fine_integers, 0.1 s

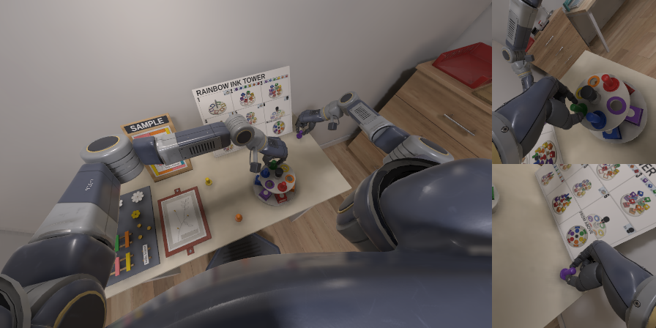R 544 -421 43, 3 4 -100, 65 75 6, 5, tips 15 31 125, 16 59 127, 6 43 74, -10 40 66, -21 39 59. L 373 -206 122, 5 -7 -100, 13 99 -6, 11, tips 16 -27 125, 16 -63 126, 7 -45 63, -10 -43 56, -22 -41 51. Base. Head -15 60. Camera 98 -20 661, 48 -13 -87, -26 -96 0
54421,-42063,4322,10935,29271,841,484,1528,3143,12497,1601,5931,12676,579,4323,7398,-980,3992,6567,-2130,3858,5900,37274,-20575,12161,1985,30842,-978,1141,1636,-2735,12483,1612,-6295,12620,664,-4456,6322,-993,-4275,5600,-2189,-4145,5138,0,0,0,-2681,10474

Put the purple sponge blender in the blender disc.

54453,-42042,4311,10932,29272,826,0,1528,3843,12296,1701,5131,12376,579,4323,7298,-981,3951,6512,-2130,3958,5900,37298,-20589,12172,1984,30841,-978,1815,1596,-2293,12479,1512,-6995,12520,664,-4356,7022,-993,-4075,6200,-2182,-3965,5521,-7,-12,-1,-2670,10464
